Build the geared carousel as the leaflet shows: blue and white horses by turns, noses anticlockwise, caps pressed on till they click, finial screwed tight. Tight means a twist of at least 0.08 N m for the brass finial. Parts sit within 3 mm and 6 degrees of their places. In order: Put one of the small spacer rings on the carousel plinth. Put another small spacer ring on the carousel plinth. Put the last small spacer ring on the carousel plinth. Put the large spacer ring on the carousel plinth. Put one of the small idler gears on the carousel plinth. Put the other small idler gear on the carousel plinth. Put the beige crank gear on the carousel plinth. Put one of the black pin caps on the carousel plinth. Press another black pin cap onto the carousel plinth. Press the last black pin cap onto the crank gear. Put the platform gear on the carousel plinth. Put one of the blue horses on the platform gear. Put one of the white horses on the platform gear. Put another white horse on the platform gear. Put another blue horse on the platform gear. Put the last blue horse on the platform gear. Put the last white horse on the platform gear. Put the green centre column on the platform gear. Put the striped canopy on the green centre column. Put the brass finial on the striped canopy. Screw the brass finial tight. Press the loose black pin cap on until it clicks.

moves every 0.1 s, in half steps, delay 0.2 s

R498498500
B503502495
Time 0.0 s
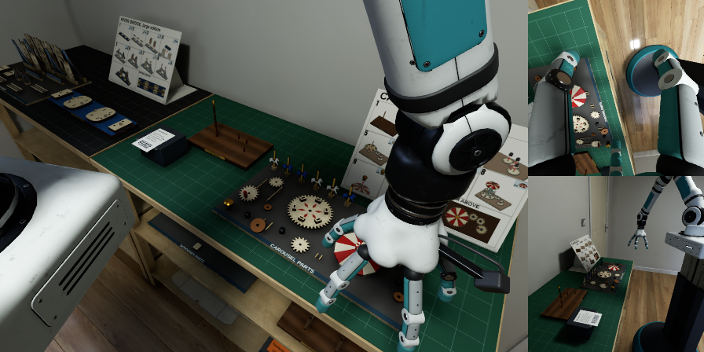C539 R540595312500600500403500523158t500410647i585472647m553573647r447573647l415472647e480451304

B510507483
B519514468
B528521453
B535525441
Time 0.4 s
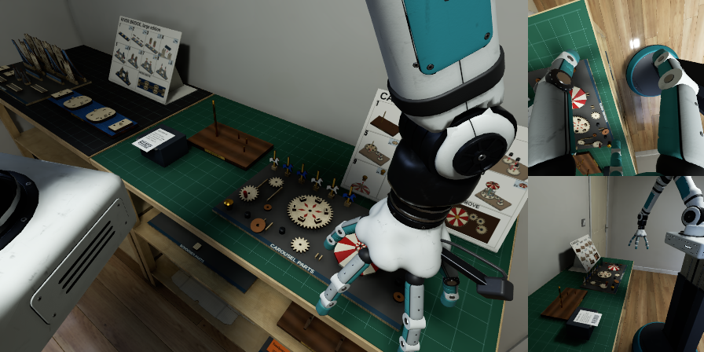C539 R540595311500600500403500526158t500410647i585472647m553573647r447573647l415472647e480451305

B540528433
B542529430
B541528432
B537525437
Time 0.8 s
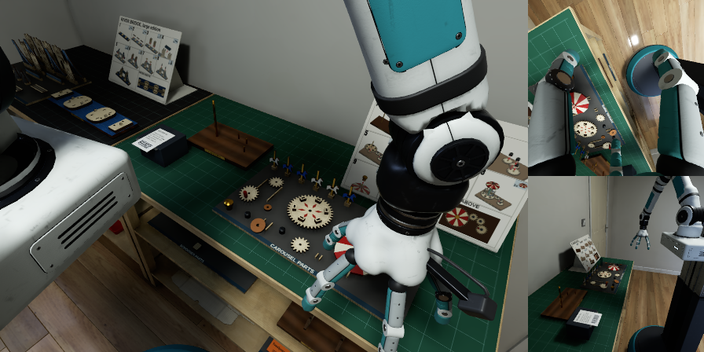C539 R536595308500600500410500543158t500410647i585472647m553573647r447573647l415472647e476451312

B531522446
B524517459
B515511475
hold
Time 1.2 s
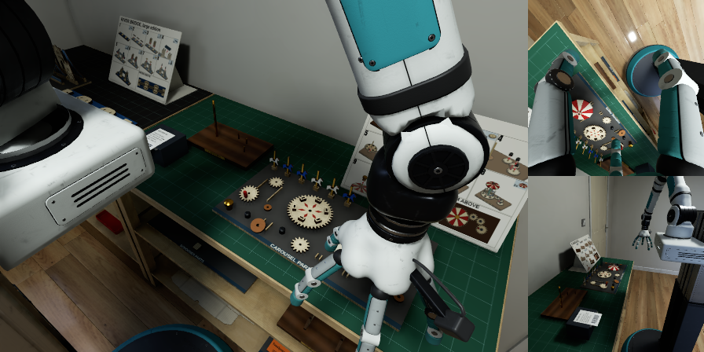C539 R533595306500600500419500558158t500410647i585472647m553573647r447573647l415472647e474451320

hold
hold
hold
hold
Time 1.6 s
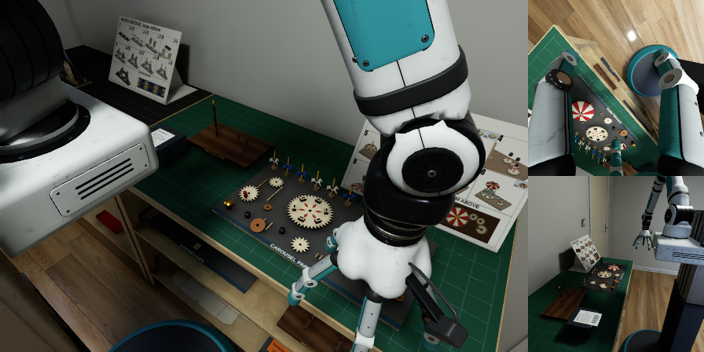C539 R532595305500600500420500561158t500410647i585472647m553573647r447573647l415472647e474451322

hold
hold
hold
hold
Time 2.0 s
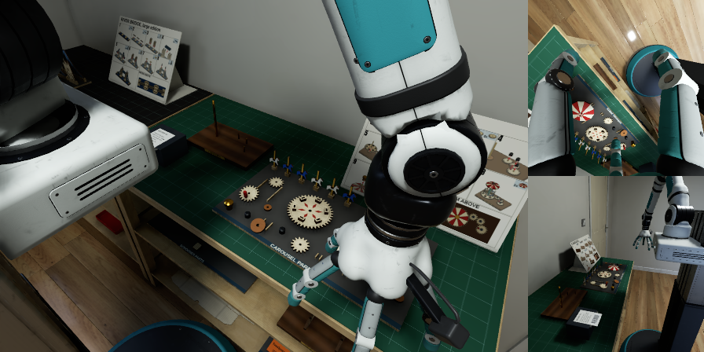C539 R532595305500600500420500561158t500410647i585472647m553573647r447573647l415472647e474451322

R498502500
R498510502e500512500
R498522502e498524500
R498532502e498534502
R498540500e500540500
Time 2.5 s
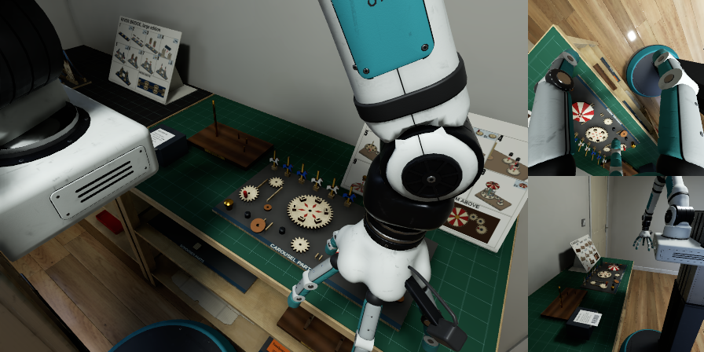C539 R532597305500600500420500561158t500410647i585472647m553573647r447573647l415472647e475452322

R500548500e506546499
R500550500e507548497
R498546502e502544498
R498540502e500542500
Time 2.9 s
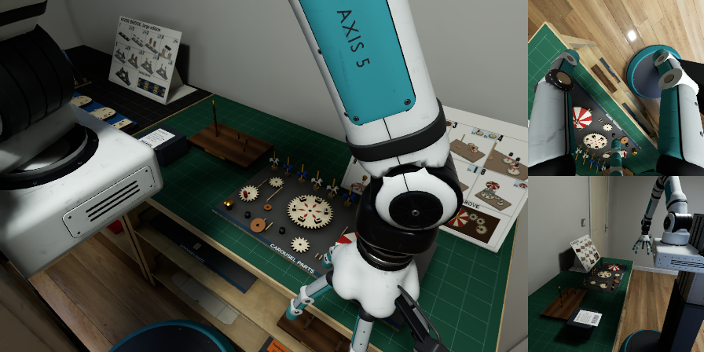C539 R533607305500600500420500561158t500410647i585472647m553573647r447573647l415472647e475460322

R498538500e500540500
R498536500e498540500
R498538500e498540500
R498542502e500542500
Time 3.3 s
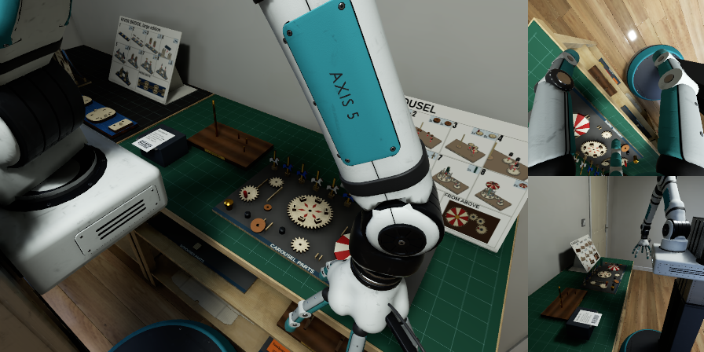C539 R532616305500600500420500561158t500410647i585472647m553573647r447573647l415472647e476470322

R498540502e500542500
R498538502e500540500
R498536500e500538500
R498538500e500540500
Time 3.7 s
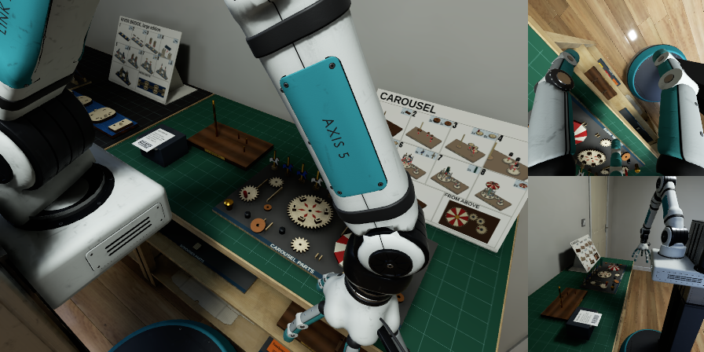C539 R532625305500600500420500561158t500410647i585472647m553573647r447573647l415472647e475479322

R500538500e500540500
R500538502e500540500
R498538502e500540500
R498538500e498540500
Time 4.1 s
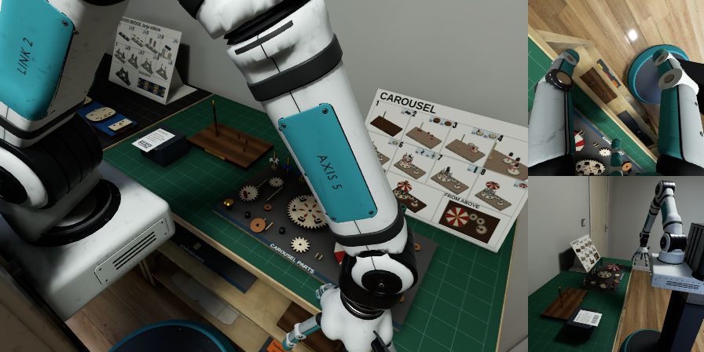C539 R533634305500600500420500561158t500410647i585472647m553573647r447573647l415472647e475487322

R498538500e498540500
R498538500e498540500
R498532502e496538501
R500522502e491530502
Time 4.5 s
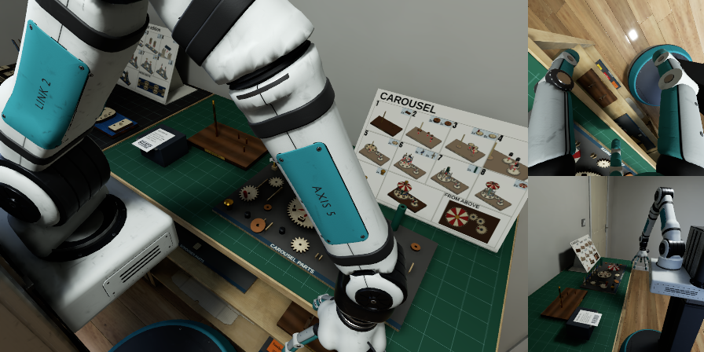C539 R532642305500600500420500561158t500410647i585472647m553573647r447573647l415472647e475496322

R500510500e496516501
Re500506500
R498500500
hold
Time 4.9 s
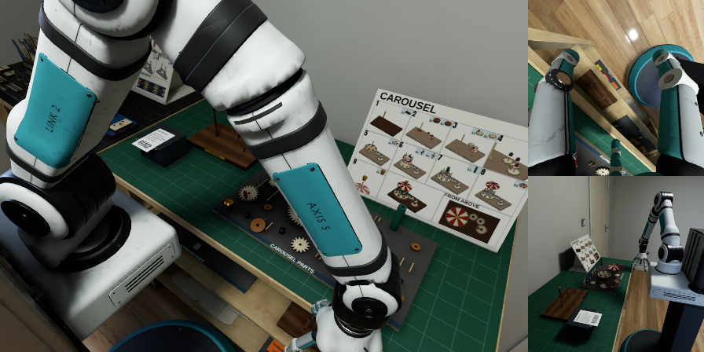C539 R532646305500600500420500561158t500410647i585472647m553573647r447573647l415472647e474502322

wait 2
Ri502500499l498500499
Ri509497496l491497496
Ri513496493l487496493
Ri517494490l483494490
Ri513496492l487496492
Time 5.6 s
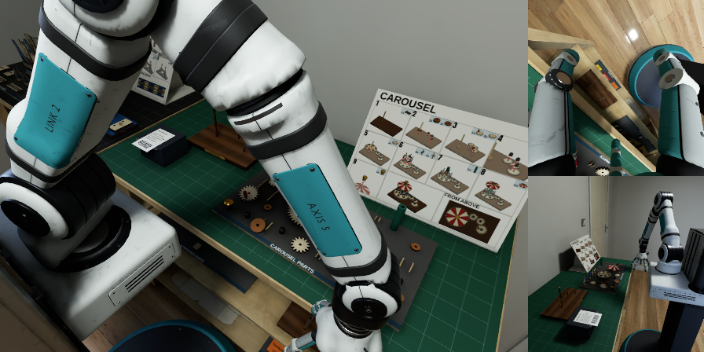C539 R532647305500600500420500561158t500410647i588472646m553573647r447573647l412472646e474502322

Ri512496491l488496491
Ri510497492l490497492
Ri508497493l492497493
hold
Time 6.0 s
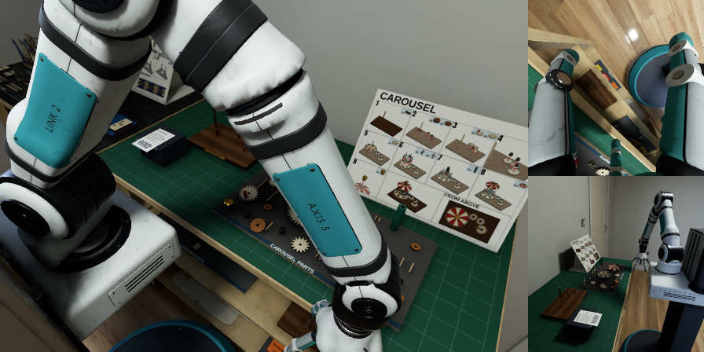C539 R532647305500600500420500561158t500410647i605466636m553573647r447573647l395466636e474502322

R500488502500504500500t500503500m498497500r502497500
R497468503500510500500t500507500m496494500r504494500
R494450519500520500500t500510500m494492500r506492500
R487438542500532500500t500511500m494492500r506492500
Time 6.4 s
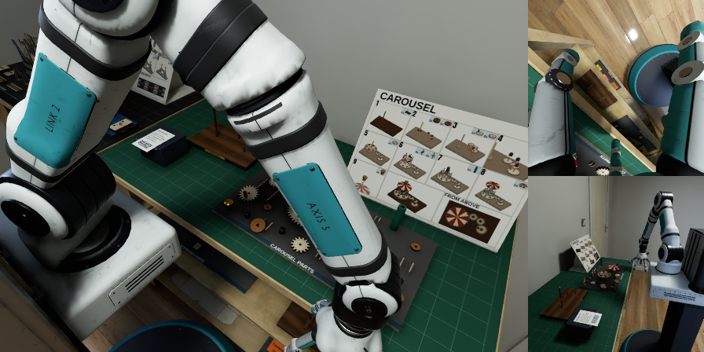C539 R532646305500600500421500561158t500411647i612463629m552572647r448572647l388463629e474502322

R479442569500544500500t500509500m494492500r506492500
R472460590500556498500t500507500m494492500r506492500
R467480601500562500500t500505500m494491500r506491500
R469492604500566500500t500505500m494491500r506491500
